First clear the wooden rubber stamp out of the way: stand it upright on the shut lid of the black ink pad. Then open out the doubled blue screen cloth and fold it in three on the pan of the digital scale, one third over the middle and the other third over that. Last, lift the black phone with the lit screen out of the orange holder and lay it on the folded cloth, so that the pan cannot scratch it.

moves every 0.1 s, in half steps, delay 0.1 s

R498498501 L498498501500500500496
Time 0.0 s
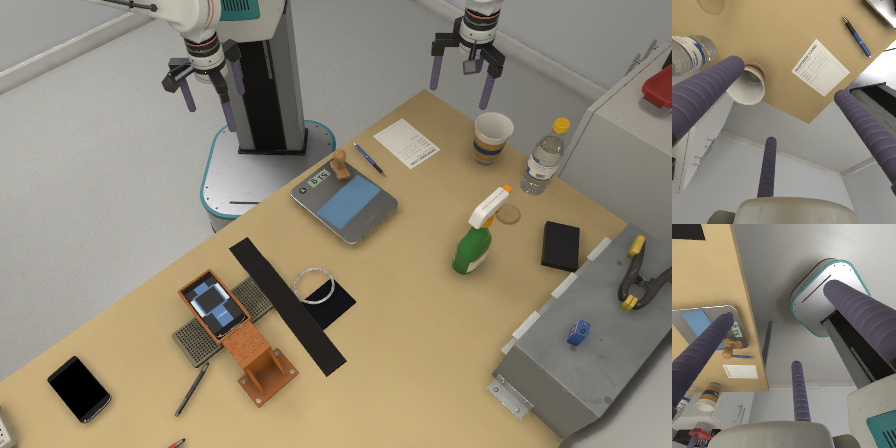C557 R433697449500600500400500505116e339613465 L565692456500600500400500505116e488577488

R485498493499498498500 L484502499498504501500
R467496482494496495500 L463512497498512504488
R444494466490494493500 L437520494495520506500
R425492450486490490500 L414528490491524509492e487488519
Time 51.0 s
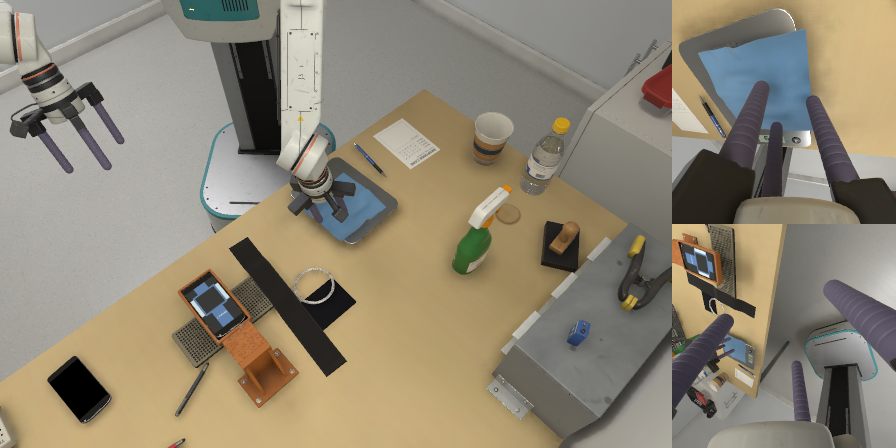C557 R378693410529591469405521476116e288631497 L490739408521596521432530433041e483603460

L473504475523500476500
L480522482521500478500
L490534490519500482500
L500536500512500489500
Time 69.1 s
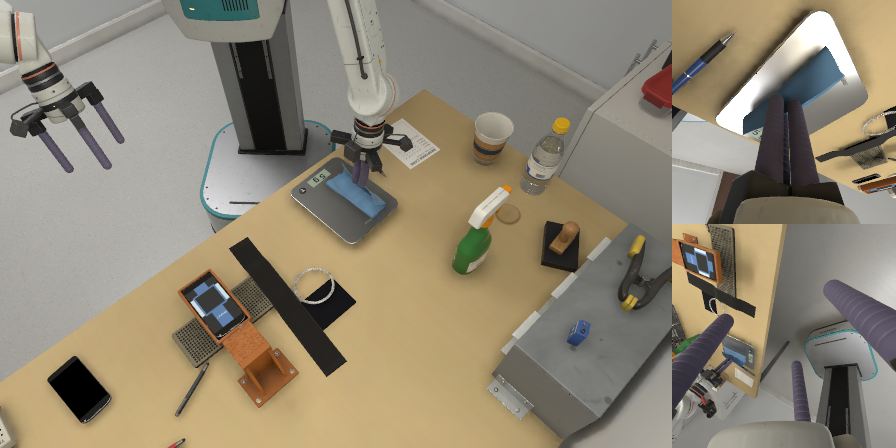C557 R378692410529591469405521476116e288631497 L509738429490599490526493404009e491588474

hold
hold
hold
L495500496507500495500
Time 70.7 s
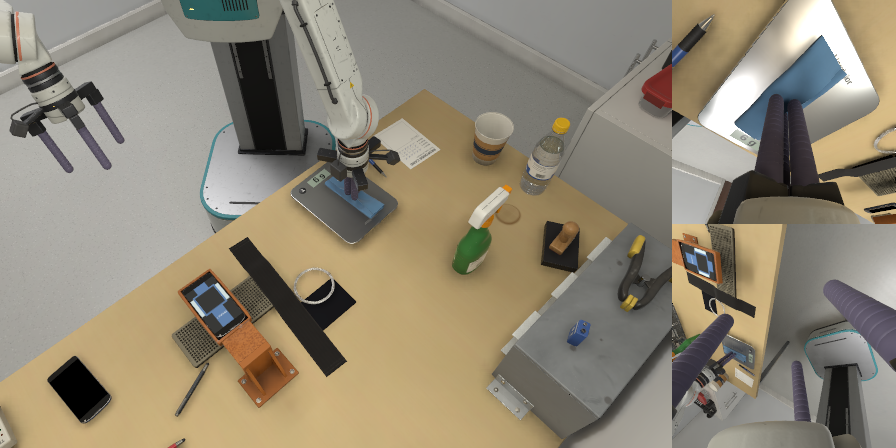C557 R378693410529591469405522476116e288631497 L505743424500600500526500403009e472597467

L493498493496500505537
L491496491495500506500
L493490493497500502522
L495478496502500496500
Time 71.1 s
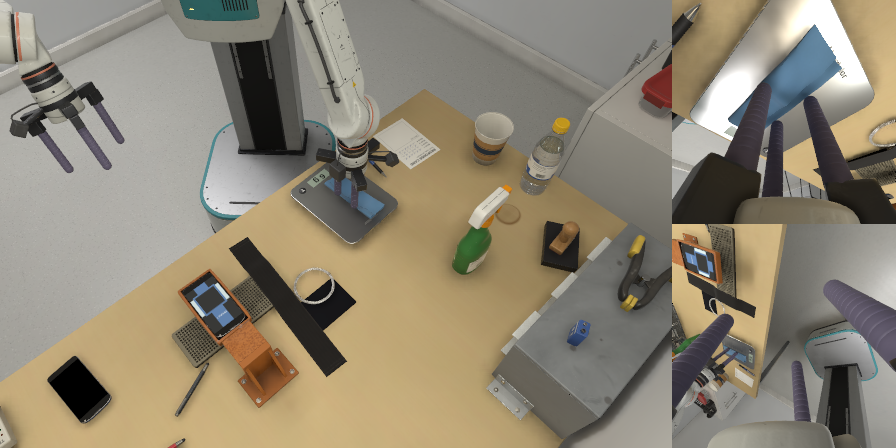C557 R378693410529591469405521476116e288631497 L503742422497600497526498403058e475595468

L496464501505500494526
L494452509
L497452512502500499525
L499460513
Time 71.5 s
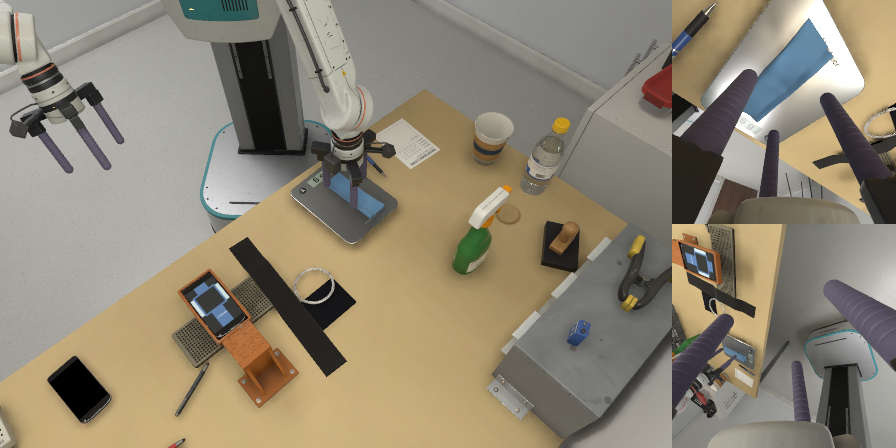C557 R378693410529591469405522476116e288631497 L502734423500600499526499403089e468593471

L499474508
L501488504
hold
L501500502
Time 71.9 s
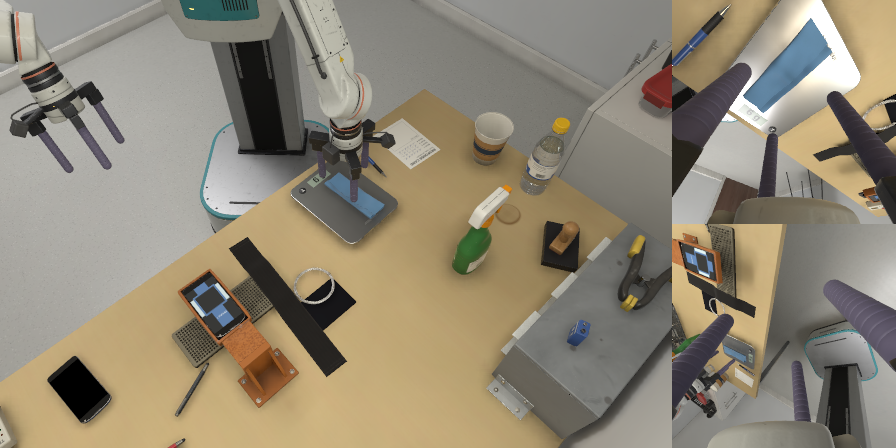C557 R378693410529591469405522476116e288631497 L501730424500600500526500403100e466589476

hold
hold
R515502487497500500500 L517490510
R532506470496500498500 L537478518
R549512452496500498500 L556468524
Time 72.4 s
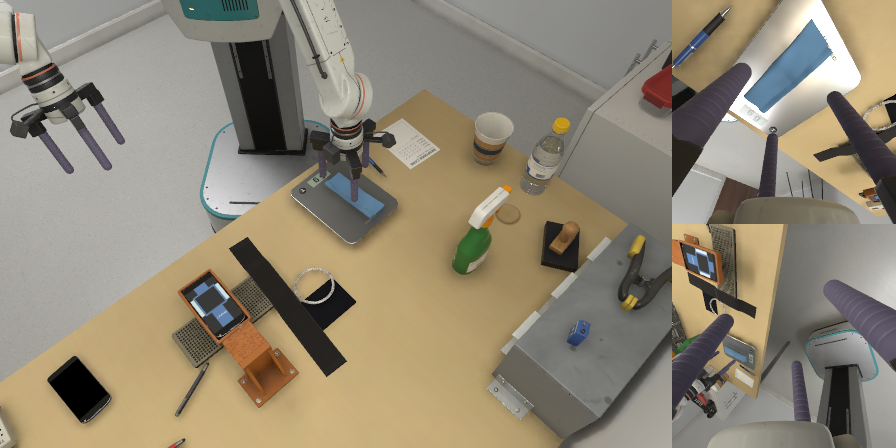C557 R380693408529590468406522476116e291631494 L504728425500600500526500403100e468588477

R560516440495500496500 L570460529
R567518435494500495500 L576456534
R566516433493500493500 L577454536e527482517
R566516433493500493500 L577452536e524486517
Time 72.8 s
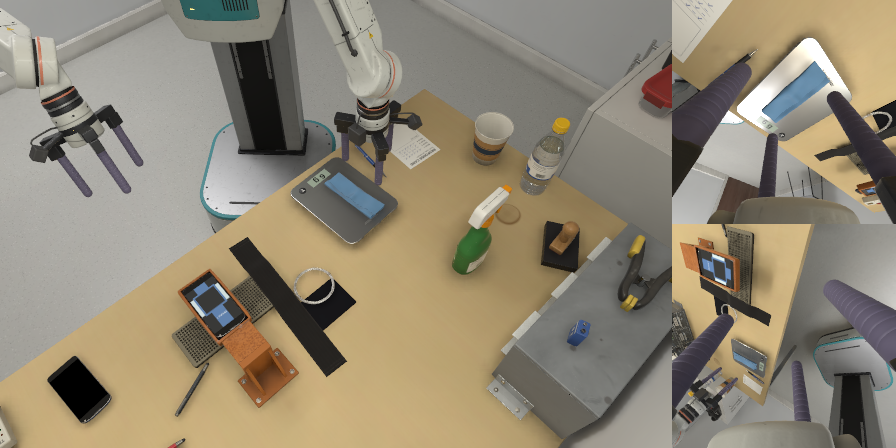C557 R393697394532588465406524475116e301631480 L519720432500600499526500403100e476582482

R564516432491500494500 L576454534502500499500e530486518
R566516431491500494500 L576454534e533486518
R567514432491500494500 L576454534e532488517
R566516433493500493500 L575456532e530490515
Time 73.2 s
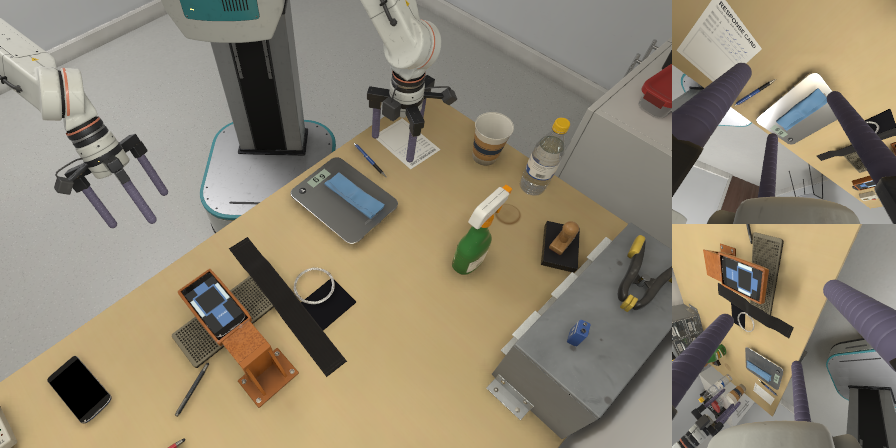C557 R406701380535585462407526474116e311634471 L534711438500600500526500403100e482579487

R564516432493500493500 L569458532
R563516433492500496500 L553466526
R559514438492500496500 L534478517
R544510451494500495500 L517488510
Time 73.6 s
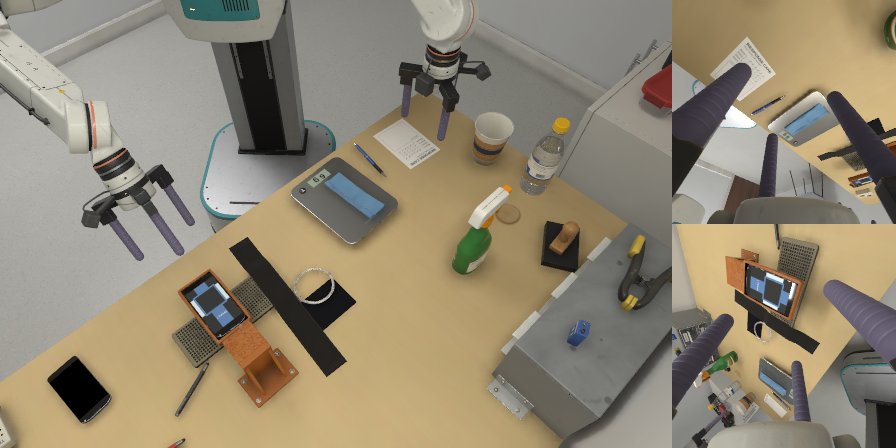C557 R421705365538582458408529472116e326639460 L549702444500600500526500403100e488576491

R527506469495500496500
R510500486
R502498499
R498496501
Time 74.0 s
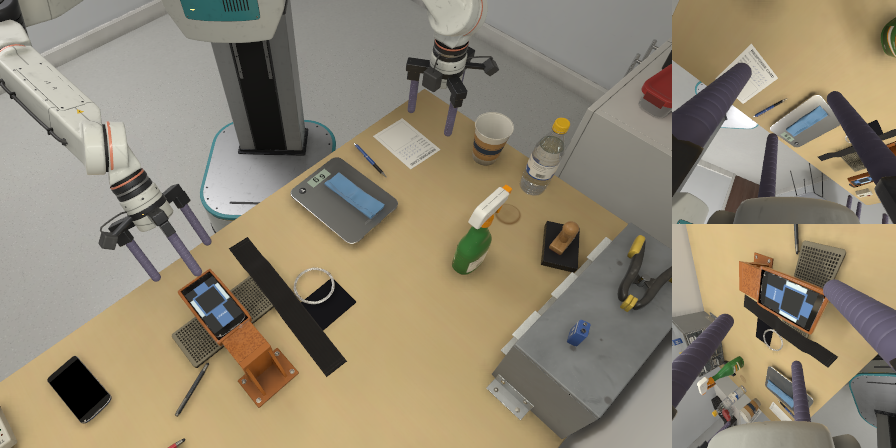C557 R428707357540580456409530471116e335643456 L551701445500600500526500403100e489575492

hold
hold
hold
R497498502
R495498503 L496498501
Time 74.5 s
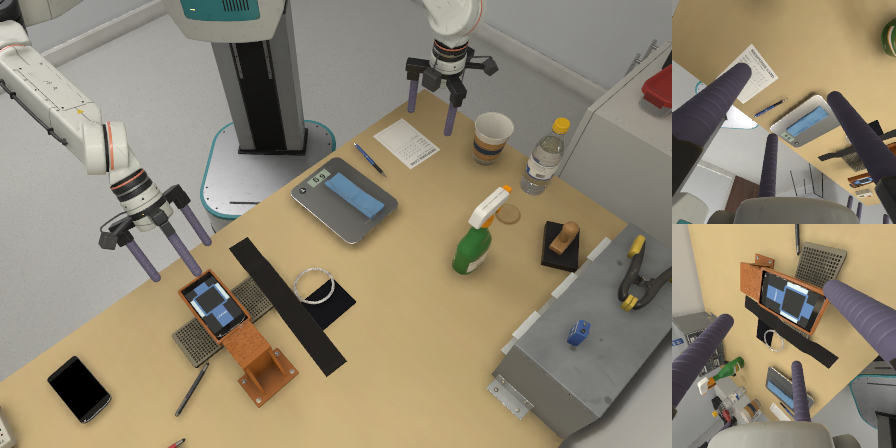C557 R428707357540580456409530471116e334643456 L551701445500600500526500403100e489576492

hold
hold
hold
R498514501494502495500
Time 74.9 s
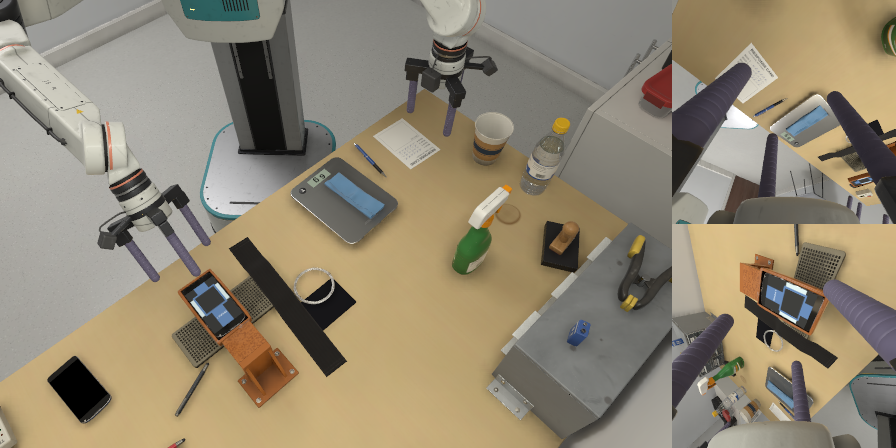C557 R427707357540580456409530471116e334643456 L551701445500600500526500403100e489576492

R497528500486502488500
R494530499480502482500
R492520503475502479500
R493514507474500477500
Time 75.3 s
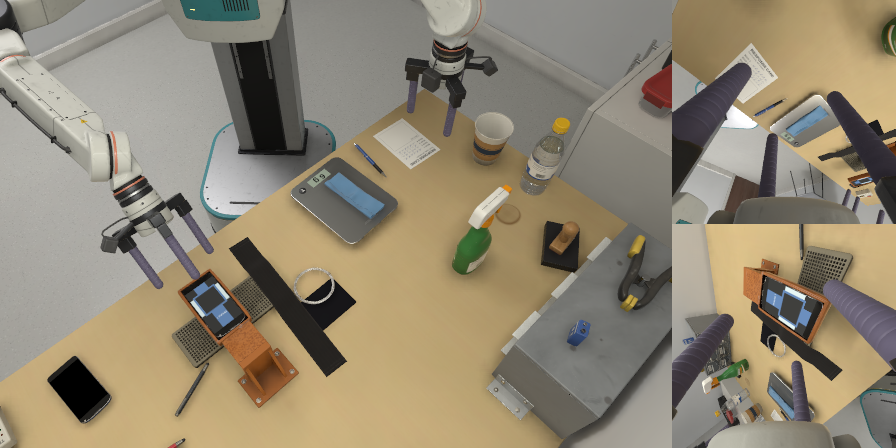C557 R427713357548568445412536468116e326650459 L551701445500600500526500403100e489576492

R494510509474500477500e452564522 Le501502494
R494508509475500476500
R493508510476498477500
R493504510476498480500
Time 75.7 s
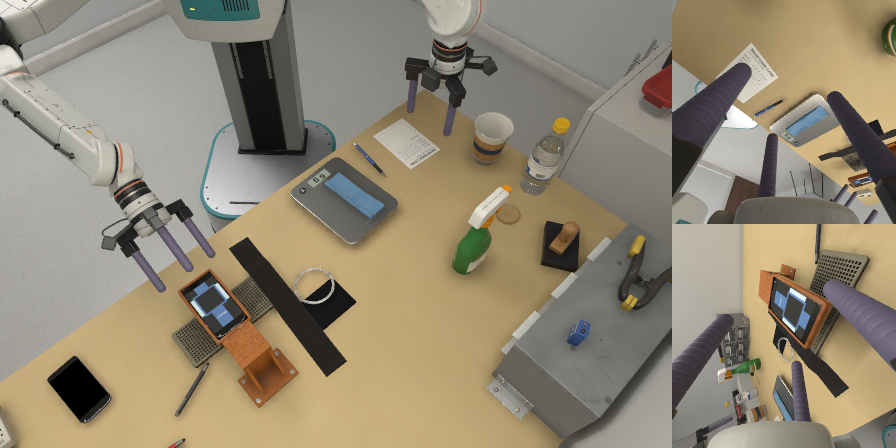C557 R426715358559547434420544460116e316664464 L551701445500600500526500403100e489575492

R493504510479500481500e476590532
R493504510480500482500e486592532
R496502508481500484500e494594533
R495502506481500484500e503594535 L500498503
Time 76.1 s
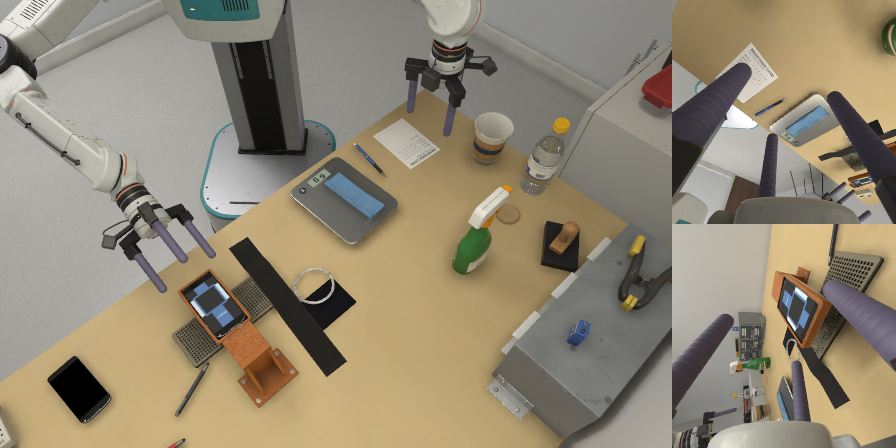C557 R424716360564530429426548453116e312684472 L551701445500600500526500403100e489575492

R493502505480502482500e510596537
R496502501480502482500e521598539
R502502499480500482500
R504502495479500481500
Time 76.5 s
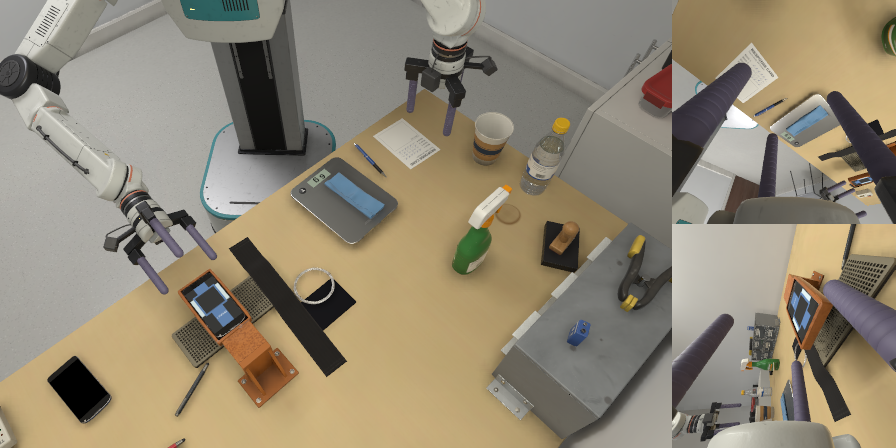C557 R424717360567511426432550446116e315703480 L551701445500600500526500403100e489575492

R513502483476502477500
R522500472474502477500
R527502466474502477500
R529500465474502477500
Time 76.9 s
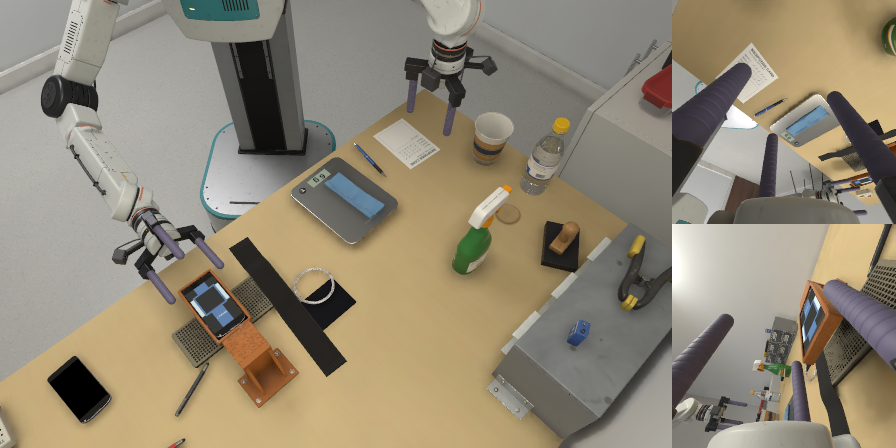C557 R428717355567486427440549437116e333722485 L551701445500600500526500403100e489575492

R530494466476502477500
R526488471480502480500e593508478
R514486485484502484500e558498481
R502488499487502489500e532500490
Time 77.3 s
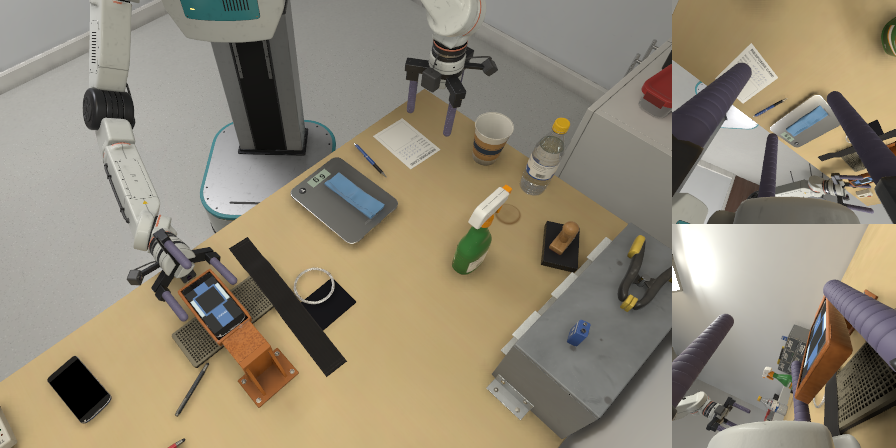C557 R434716349563466430447547429116e351725482 L551701445500600500526500403100e489575492

hold
R497494502
hold
hold
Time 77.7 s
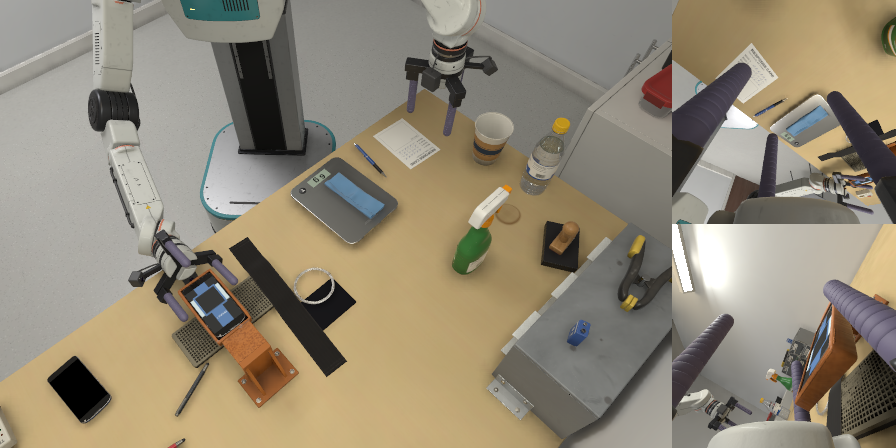C557 R434715349562463431447546428116e352726482 L551701445500600500526500403100e489575492

R500494500499500498500
R500490500
R500488500e496490491
R502486499e493486487
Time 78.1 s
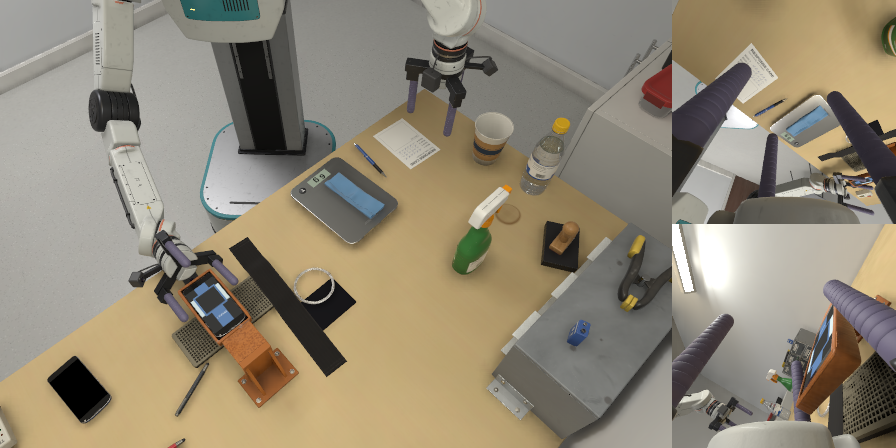C557 R434714349561462431448546428116e353725481 L551701445500600500526500403100e489576492

R503490498e501486487
R507494495e508488487
R507496493e511488485
R507496493e510488486
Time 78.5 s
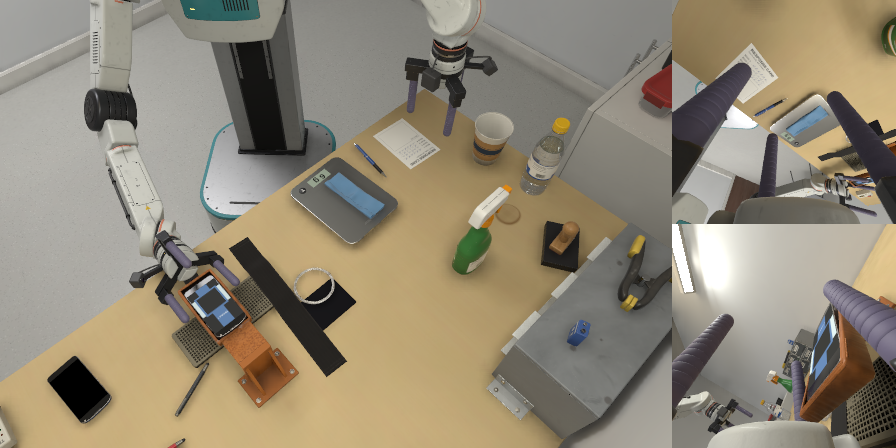C557 R436713347561462431448546428116e352723478 L551701445500600500526500403100e489575492

Re507490490
hold
hold
hold
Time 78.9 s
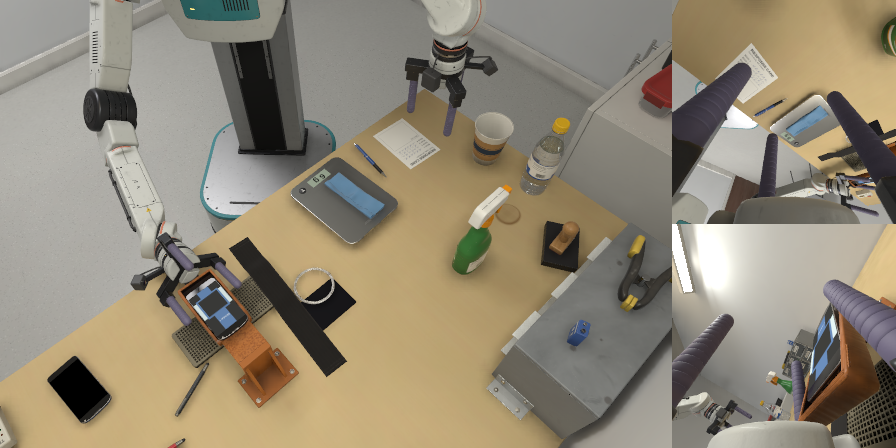C557 R436713346561462431448546428116e353722477 L551701445500600500526500403100e489575492

R500504500505500504500
R503510498507500507500
R500514497507500507500
R498512501507500507500
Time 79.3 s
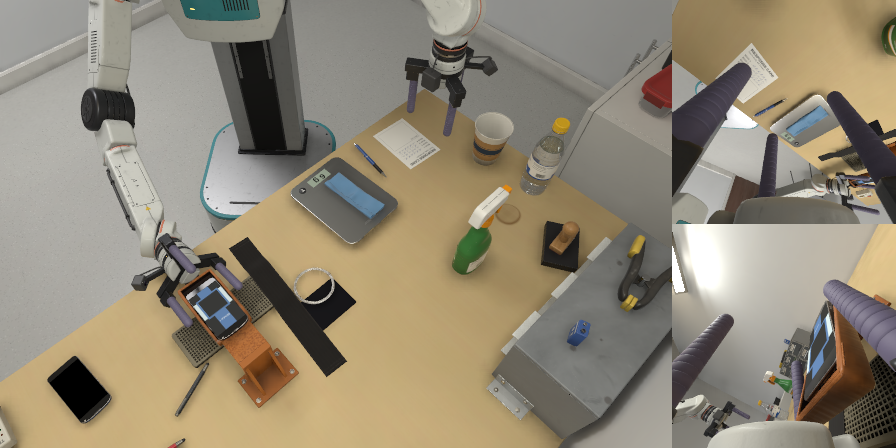C557 R437715346563468429446547430116e351721477 L551701445500600500526500403100e489575492

R484508519507500507500
R468506538509500506500
R454506550514500512500
R452500554517500517500
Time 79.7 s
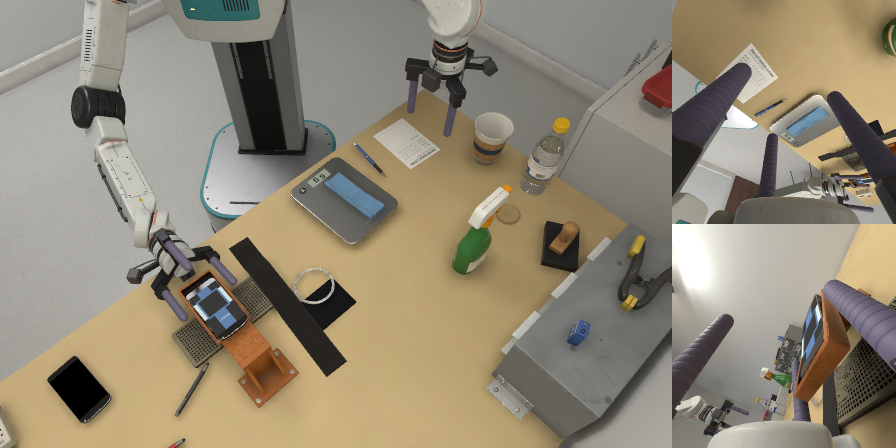C557 R431717352564478427442549435116e339723483 L551701445500600500526500403100e489575492

R456498551522500521500
R462494547526498523500
R477490529526498523500
R490492510527500525500e443406458
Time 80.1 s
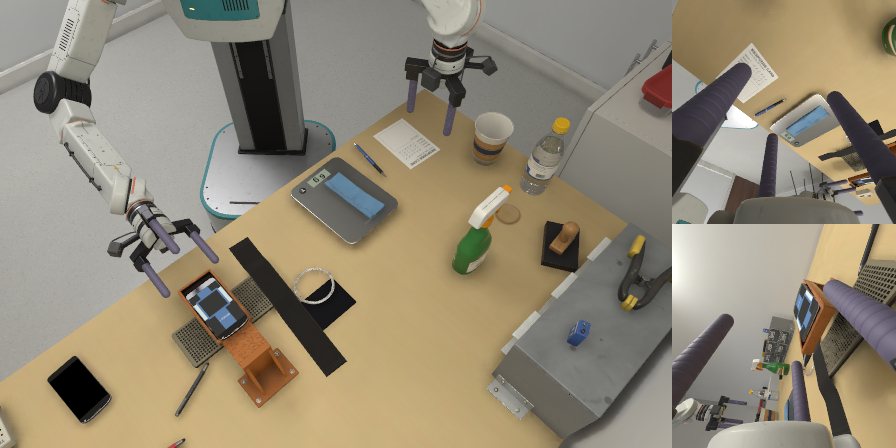C557 R423717361566503425434550444116e318713485 L551701446500600500526500403100e489575492

R503490498527500525500e466402446
R507488493527498525500e483404446
R509486491527498525500e496406446
R510484493527500525500e506404447
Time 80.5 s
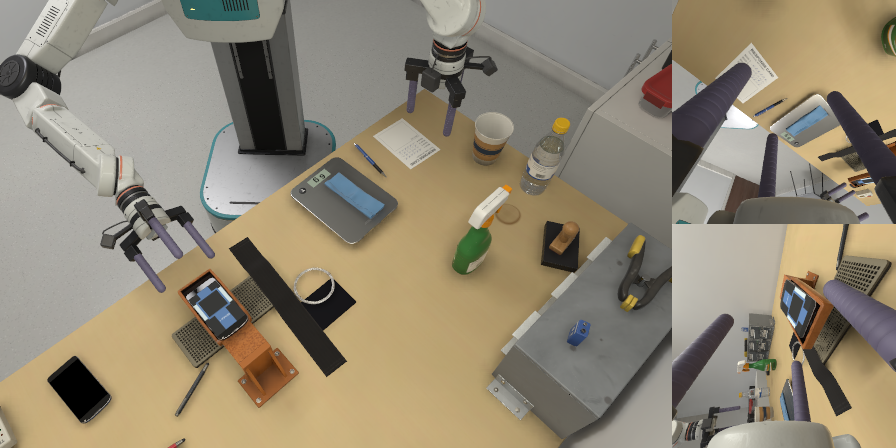C557 R424715360563530428425548454116e314693475 L551701445500600500526500403100e489575492

R510486493527500525500e514404448
R508488494527500525500e525416453
R505490494529500523500
R507494495530502521500
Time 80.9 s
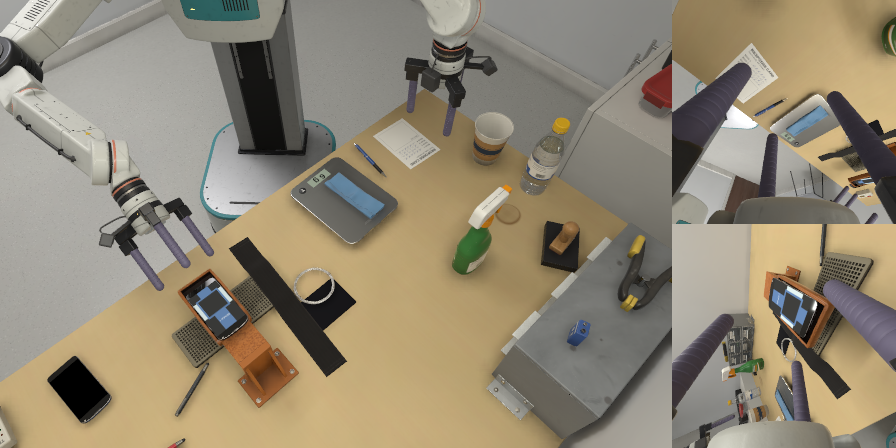C557 R426713358555554437417542464116e318675465 L551701445500600500526500403100e489575492

R503500498527508513485
R501502502526518501500
R498502501524524493472
R498500501523526488500
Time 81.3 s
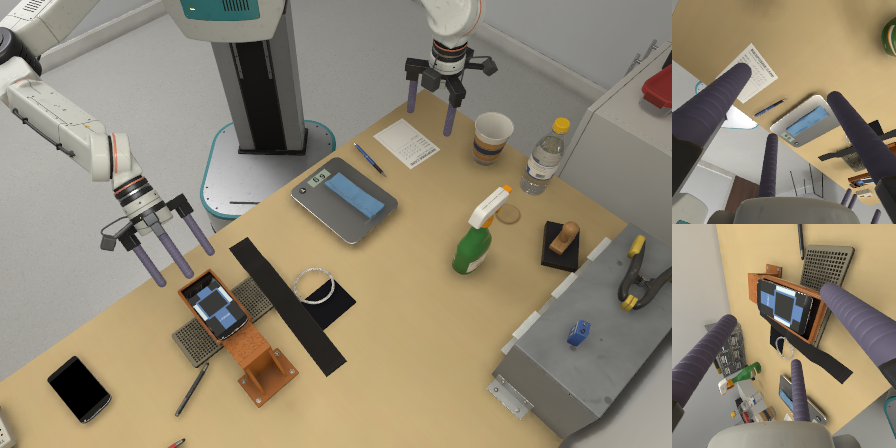C557 R426714357547568443413546482088e324668460 L551701445500600500526500403100e489575492

R498502501523528488487
R498502501522528489500
R501502502522526489487
R501502502522526489500
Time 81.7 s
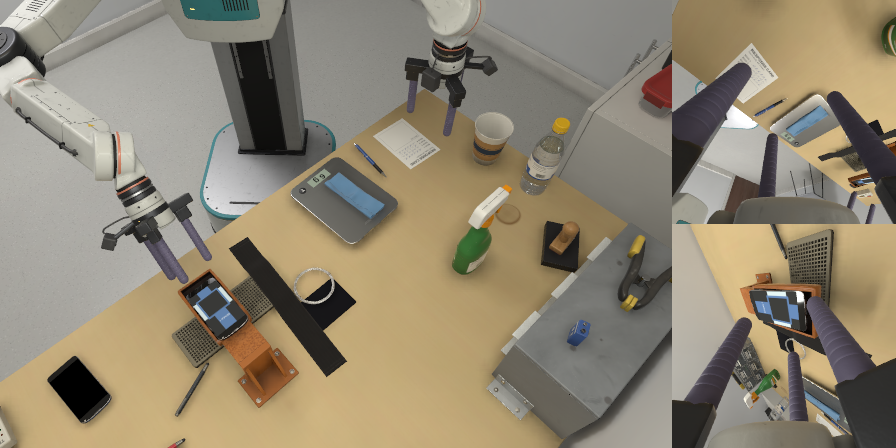C557 R426715357542574447417554509063e328667458 L551701445500600500526500403100e489575492

R498504501522526489487
R497504502522526489500e523506491
R498504504522528489487
R500506503522528489500
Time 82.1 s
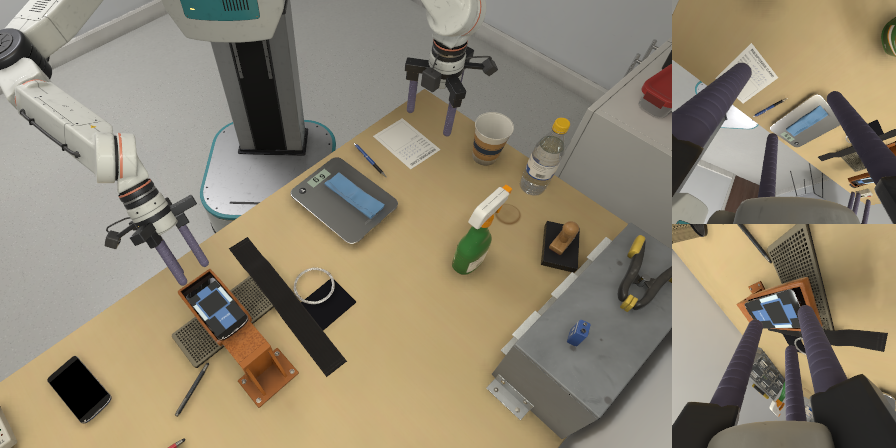C557 R426716357538579452426557536038e332668457 L551701445500600500526500403100e489575492

R500504503522526489488
R500504503522526489500
R500504503520522490494
R500502503514516492500
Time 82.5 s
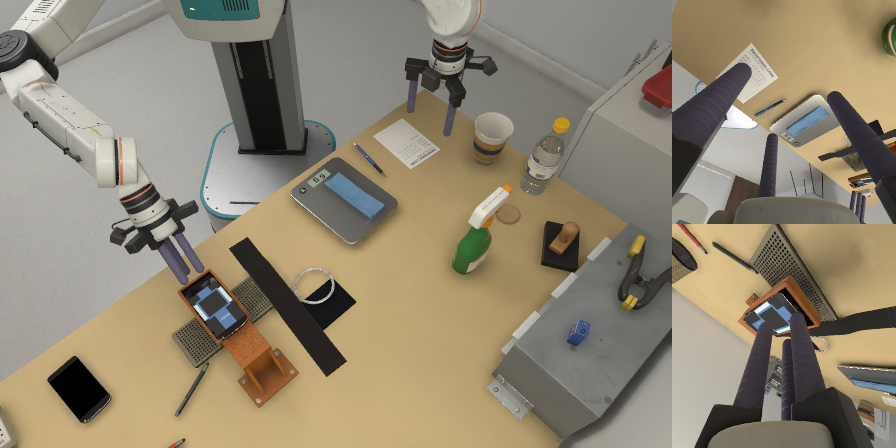C557 R427718357536584458440555558020e336667455 L551701445500600500526500403100e489575492

R497500502509512496500
hold
hold
hold
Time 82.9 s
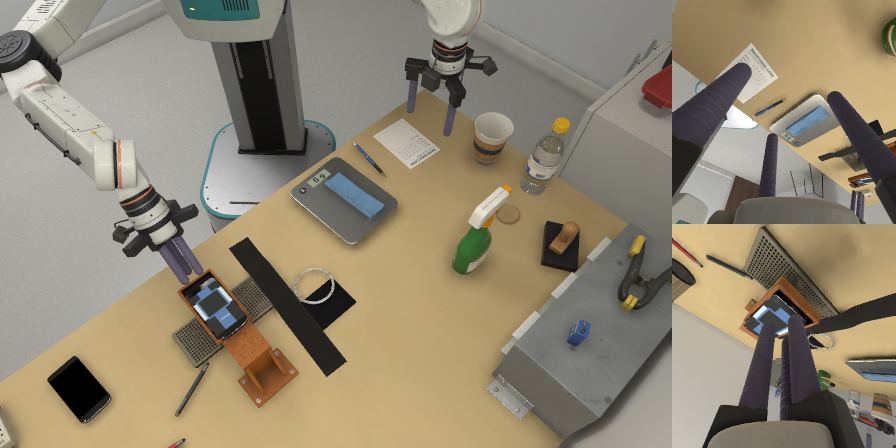C557 R426718357535585460444553564020e337667455 L551701445500600500526500403100e489575492

R502516499500500500503
R507532495500500500504
R508534494
R505524494
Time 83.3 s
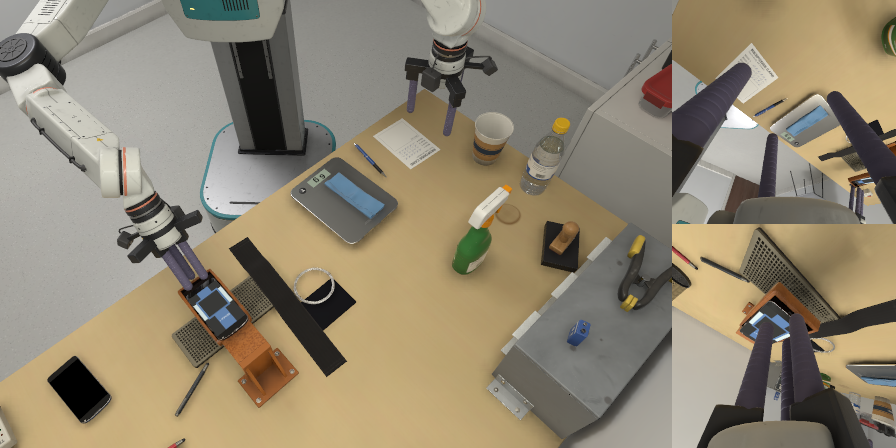C557 R428723356535585460444553564024e339669454 L551701445500600500526500403100e489575492

R505514494495500496500
R509504491490500493500
R512500486487500489500
R517500483485500486500
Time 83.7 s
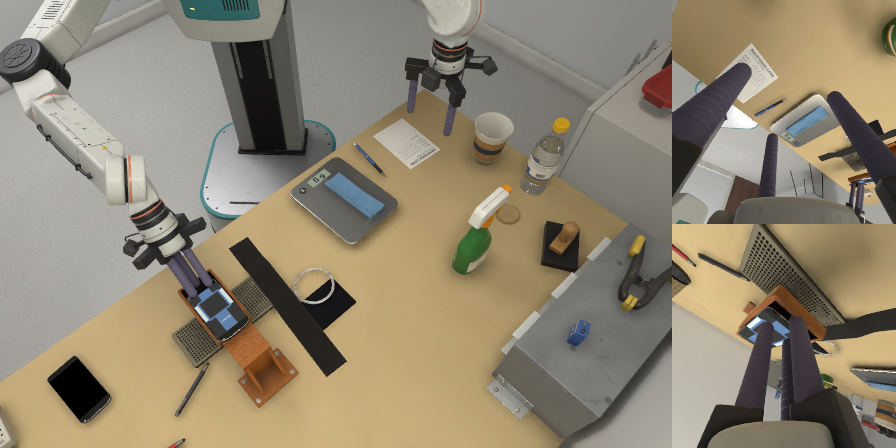C557 R430725353539581456447559560024e339673455 L551701446500600500526500403100e489575492

R521500478484500484500
R521500475481500484500
R523498474481500484500e512542506
R523498474481500484500e515542507
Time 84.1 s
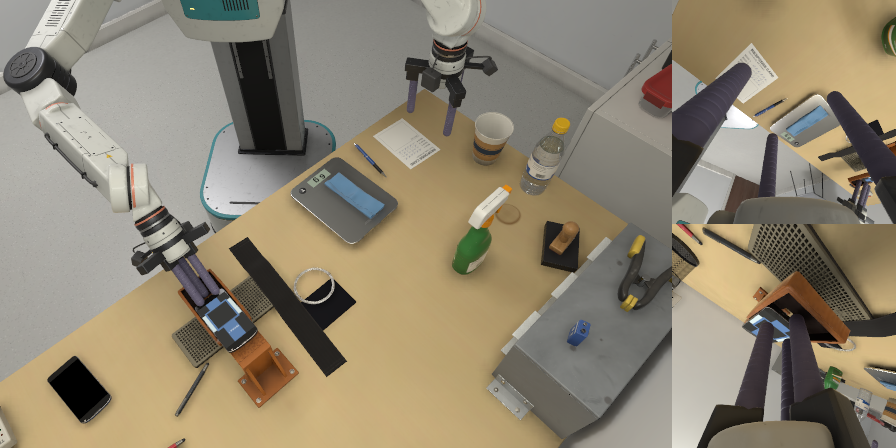C557 R434725349547571447453571553024e339678456 L551701445500600500526500403100e489575492

R523496474481500484500e517538507
R523494476482500486500e521534505
R518494480483500487500
R511494487487500489503
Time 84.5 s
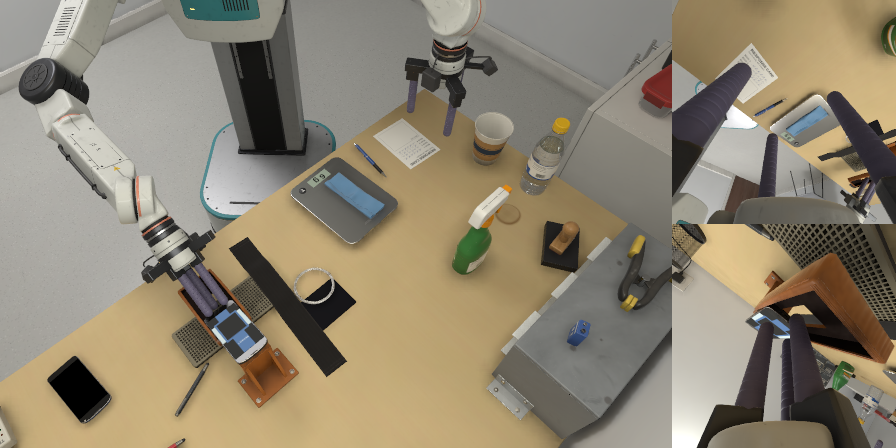C557 R440725342555556438462583542024e343688458 L551701445500600500526500403100e489575492

R500490500
R493486510498502497516
R493480510
R495478506500500500500
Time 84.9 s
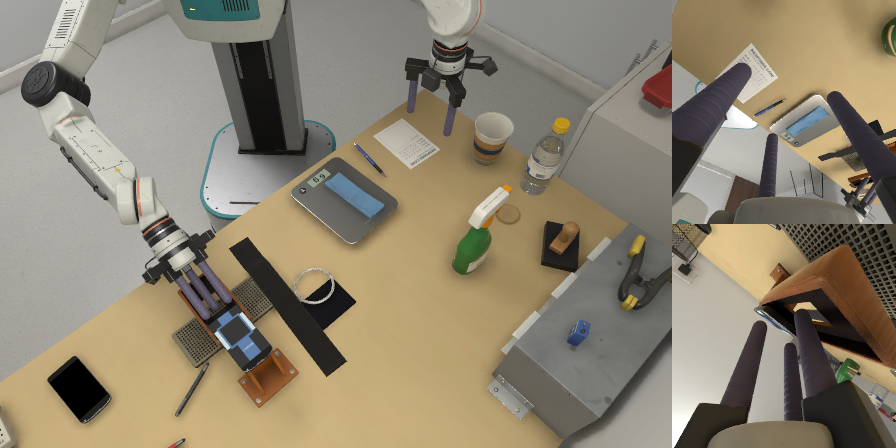C557 R440722343556553436466585540040e340689459 L551701445500600500526500403100e489575492

R498484504
hold
hold
R498498501
R498496501500500500528
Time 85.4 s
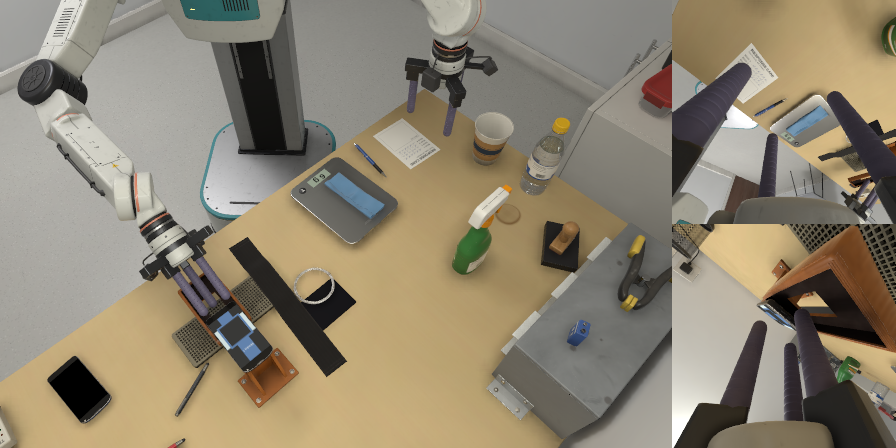C557 R440721343556553437465585540040e340688459 L551701445500600500526500403100e489575492

R502490499
R505486497500500500540
R508484494500500500540
R510484490500500500527
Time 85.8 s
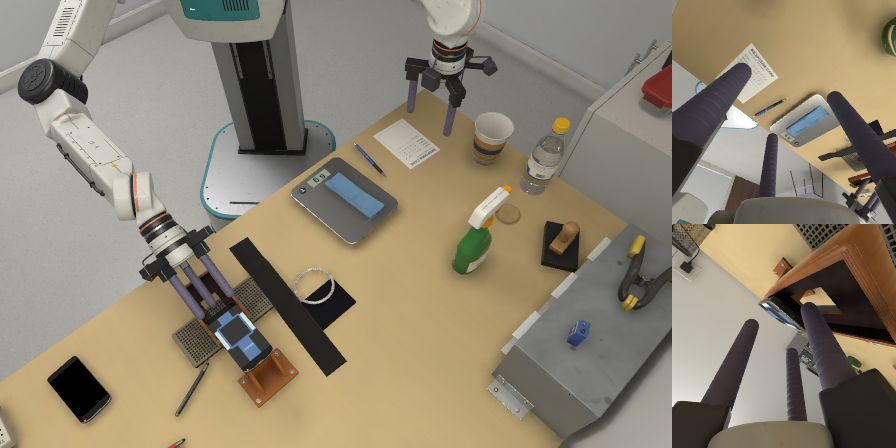C557 R440719342556553437465585540085e342686458 L551701445500600500526500403100e489575492

R518488480
R529494469
R535500460
R537498459
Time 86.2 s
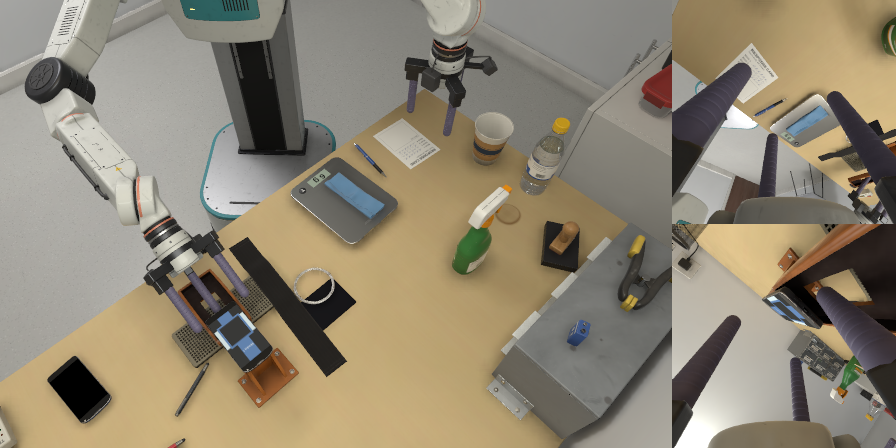C557 R445717337556553437465585540100e349684455 L551701445500600500526500403100e489575492

R532498465
R521498475
R509496489
hold
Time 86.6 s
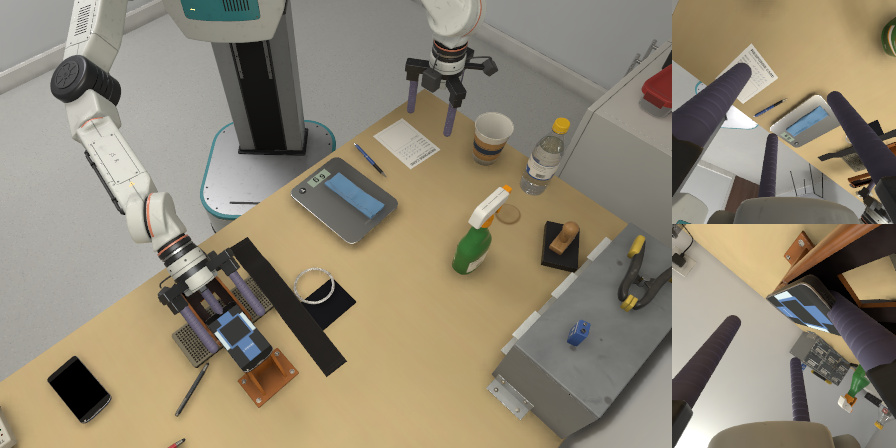C557 R452718328556553437465585540100e365680453 L551701445500600500526500403100e489575492

hold
hold
hold
hold
R501496504
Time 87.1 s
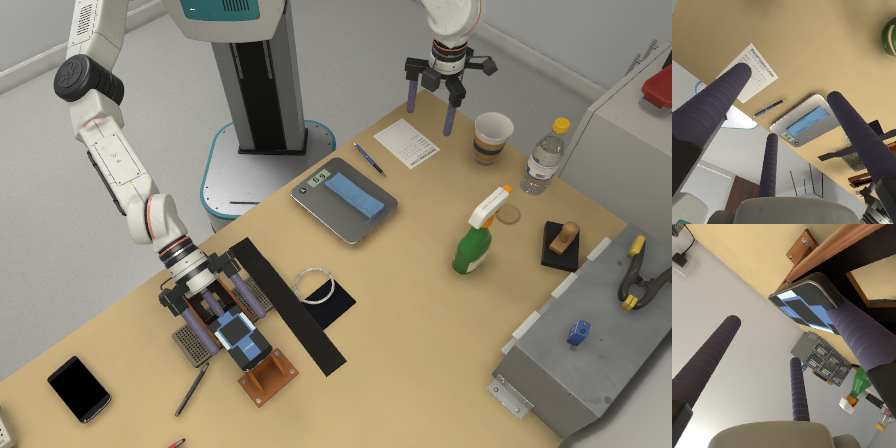C557 R452718328556553437465585540100e365680453 L551701445500600500526500403100e489575492

hold
hold
hold
R501504502499500498496
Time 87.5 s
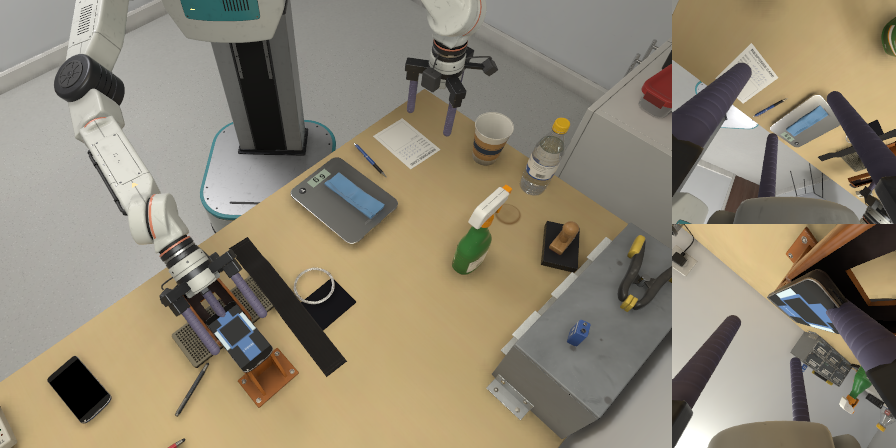C557 R453718328556553437465585540100e365680453 L551701445500600500526500403100e489575492

R505512497499500498493
R507514495
R505510497498500501500
hold
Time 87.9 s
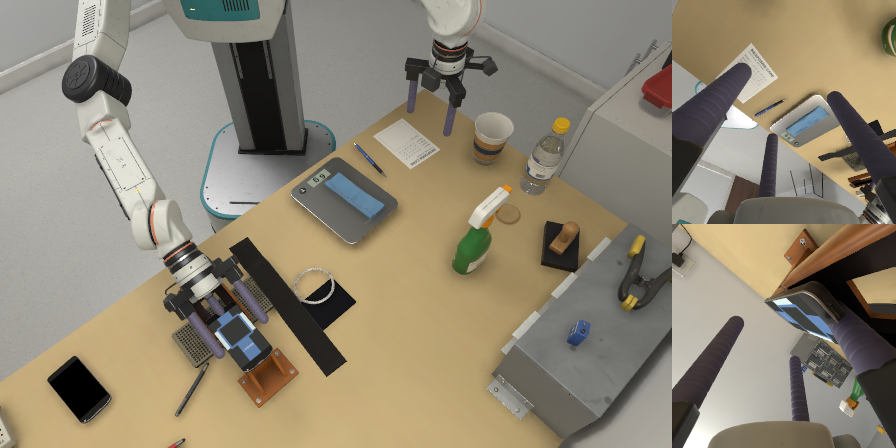C557 R454721326557553437465585539093e370681453 L551701445500600500526500403100e489575492

hold
R495496503500500500500
R498496504500500500476
hold
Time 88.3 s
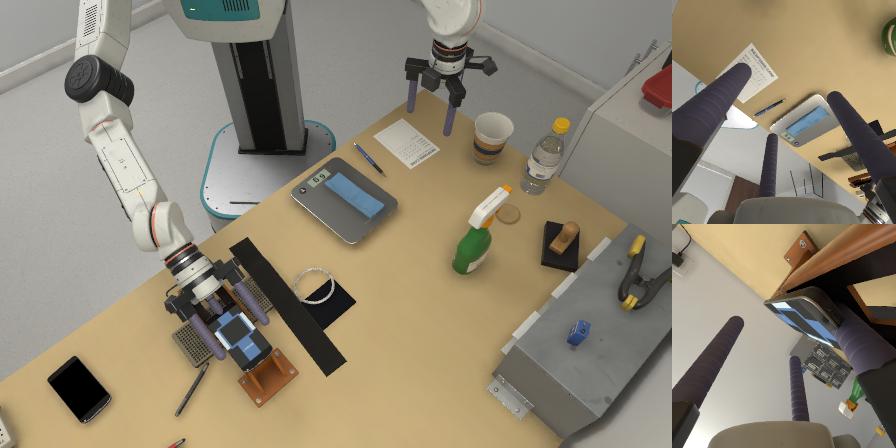C557 R454721326556553437465585539088e370681453 L551701445500600500526500403100e489575492

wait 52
R496496505
hold
R496494505
hold
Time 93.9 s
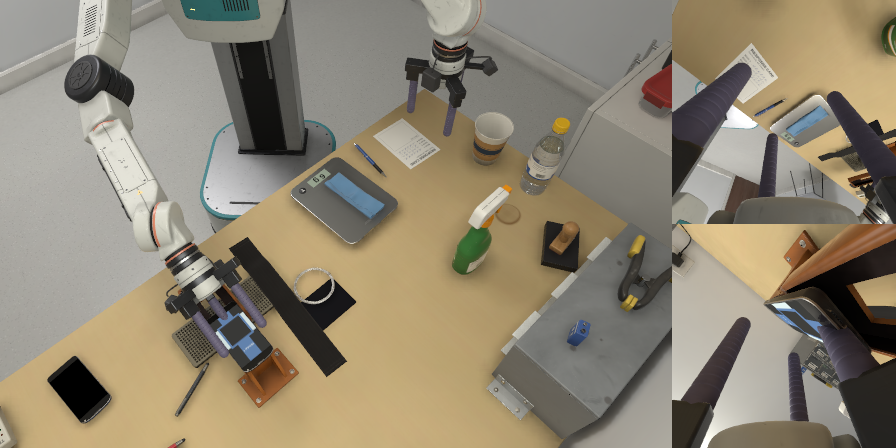C557 R454721326556553436465585539078e370681453 L551701445500600500526500403100e489575492

hold
hold
R496484505499500498500
R495472506498500497500
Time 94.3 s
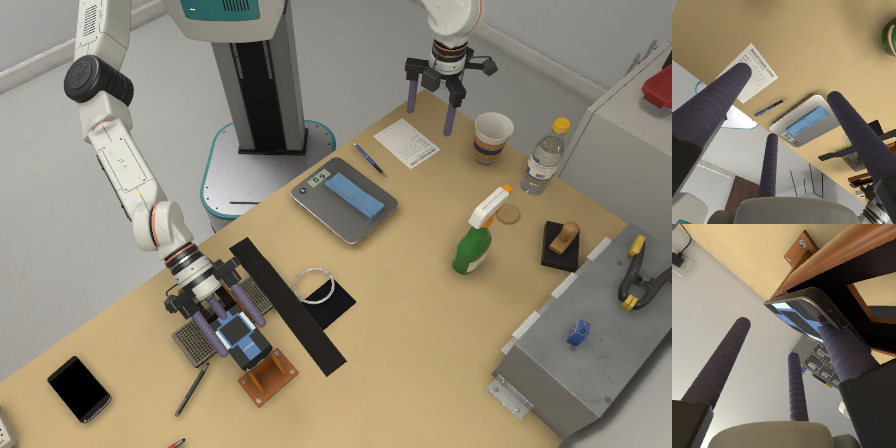C557 R454720326557552436465585539078e369681453 L551701445500600500526500403100e489575492

R493470507
R497474510496500498500
R497484507
hold
